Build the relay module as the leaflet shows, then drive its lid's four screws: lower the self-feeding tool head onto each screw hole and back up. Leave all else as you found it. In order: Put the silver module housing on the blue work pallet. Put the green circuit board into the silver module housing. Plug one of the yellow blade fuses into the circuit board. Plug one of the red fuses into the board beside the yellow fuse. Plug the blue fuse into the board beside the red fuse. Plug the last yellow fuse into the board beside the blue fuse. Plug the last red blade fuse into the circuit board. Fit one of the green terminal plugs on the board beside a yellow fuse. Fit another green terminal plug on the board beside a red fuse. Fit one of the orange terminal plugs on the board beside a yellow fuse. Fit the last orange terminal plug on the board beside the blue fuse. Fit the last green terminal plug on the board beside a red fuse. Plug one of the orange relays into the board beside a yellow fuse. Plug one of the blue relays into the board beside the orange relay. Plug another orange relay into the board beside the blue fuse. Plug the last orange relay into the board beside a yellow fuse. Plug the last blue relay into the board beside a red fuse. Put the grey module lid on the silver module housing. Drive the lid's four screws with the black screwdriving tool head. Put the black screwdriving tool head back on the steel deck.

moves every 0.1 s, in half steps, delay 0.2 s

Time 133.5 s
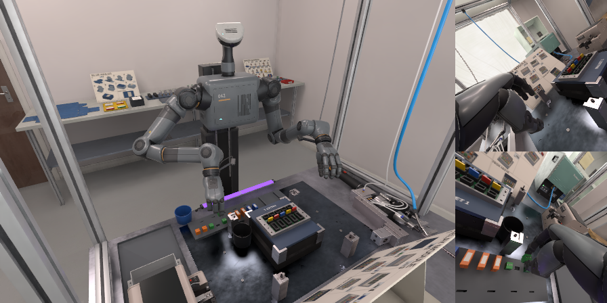C528 R489649416500600499512499401001t515534623i524558625m506544565r487542557e406617481 L594632446498588453501547588055t517489624i527418625m506417625r484416621e569641563

R603476494e596510443
R605476493500500500500
R602476492
R603476494
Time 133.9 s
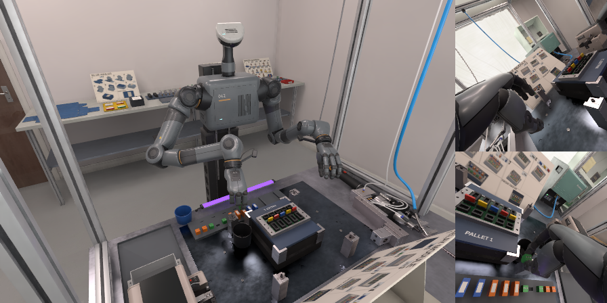C528 R511642414500600500511500401001t515534623i524557625m506544563r487542556e426620468 L594632446498588453501547588055t517489624i527418625m506417625r484416621e569641563

R603476494500502500500
R596482493
R579496492
R554508495t506518494i499482492m500501500r500501500
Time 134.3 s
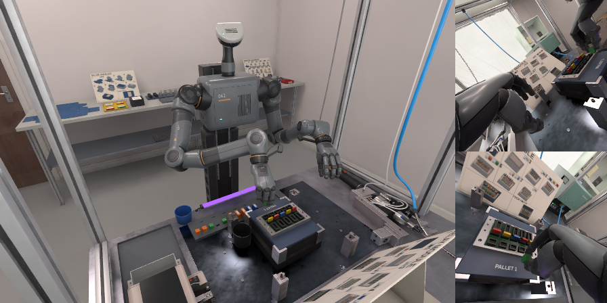C528 R534636413499600500510500401001t515534623i524557625m506544563r487542556e448618459 L594632446498588453501547588055t517489624i527418625m506417625r484416621e569640563

R524516499e512496498
R504516500
R497508499499500498500
hold
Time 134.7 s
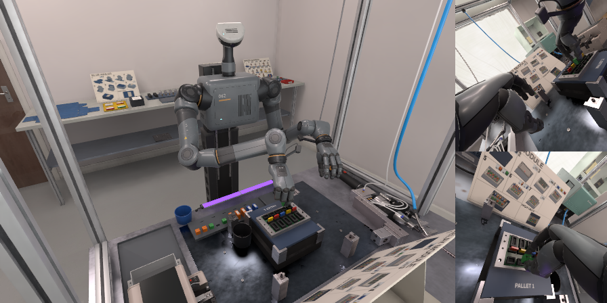C528 R546637412499600500510500400001t515534623i524557625m506545563r486543556e460616457 L595632446498588453501547588055t517489624i527418625m506417625r484416621e569640563

hold
R498504501496504497500
R498508501494508497500
R498510501495506498500
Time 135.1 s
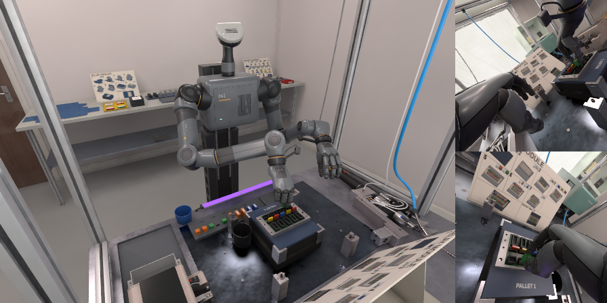C528 R546638412500600499509499400001t515533623i524557625m506545563r486543556e459616458 L594632446498588453501547588055t517489624i527418625m506417625r484416621e569640563

hold
R500504500
hold
hold
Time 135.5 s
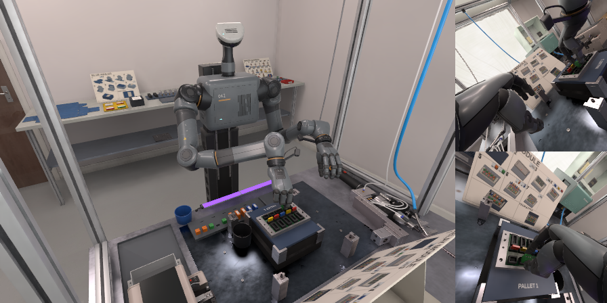C528 R546640412501600496506496400001t515533623i524557625m506545563r486543556e458617459 L594632446498588453501547588055t517489624i527418625m506417625r484416621e569640563

hold
R500506500
R500512500
R498516501499500498500
R498518501
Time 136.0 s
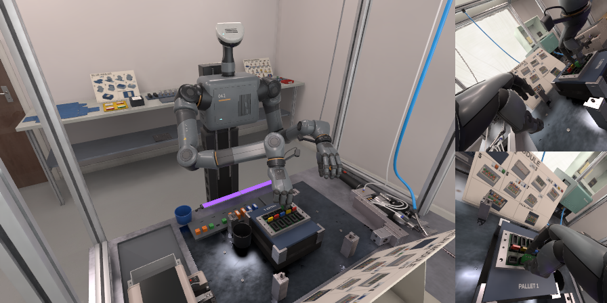C528 R546641412501600496506496400001t515533623i524557625m506545563r486543556e458617459 L594632446498588453501547588055t517489624i527418625m506417625r484416621e569640563

hold
R500516500
hold
hold
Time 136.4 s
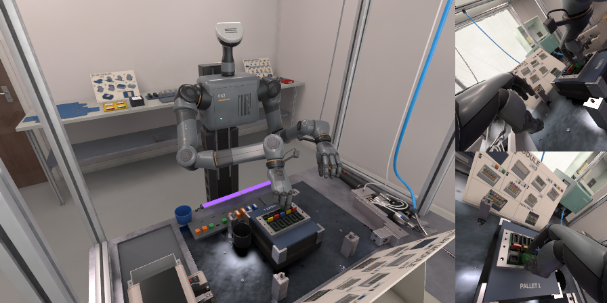C528 R546642412503600495506495400001t515534623i524557625m506545563r486543556e458618459 L594632446498588453501547588055t517489624i527418625m506417625r484416621e569640563

R500512500t505514496i499486494
R500506500t502505499i500495498
R500504500t500499500i500501500
R500500500t500499500i500501500
R500496500t500498500i500501500
R500488500t500498500i500502500
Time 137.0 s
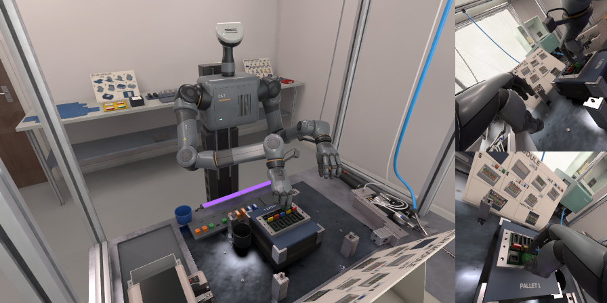C528 R546642412502600496506496400002t515533623i525559625m506545563r486543556e458618459 L594632446498588453501547588055t517489624i527418625m506417625r484416621e569641563

R500474500t500496500i500504500
R494464501
R469472505503502492500t501499500i500503500m500499503r500499503
R439486509505502484500m500499507r500498506e433518515
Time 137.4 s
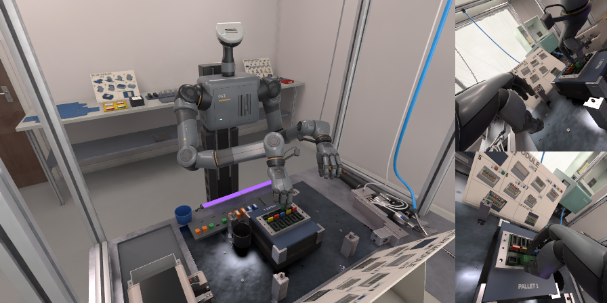C528 R546639412502600496506496400006t515530623i525561625m506545563r486543556e458617459 L594632446498588453501547588055t517489624i527418625m506417625r484416621e569641563

R414496513505502479500t501500500m500498507r500497507e407524529
R401494513506504477500t501500500m500499507r500499506
R396494514507504474500m500500505r500499504
R399496514507502474500r500500503
